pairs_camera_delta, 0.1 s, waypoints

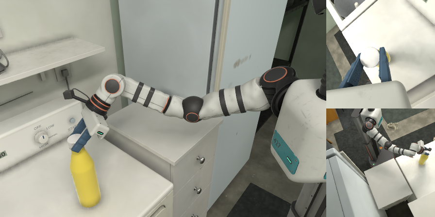R -275 92 765, -62 78 13, -45 -48 75, 44. Camera 1667, -1 -84 -54

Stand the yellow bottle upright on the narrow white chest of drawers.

position x=+1 y=-4 z=-1 rotation rx=-0.4 ry=-0.1 rz=-0.1 grip=-9
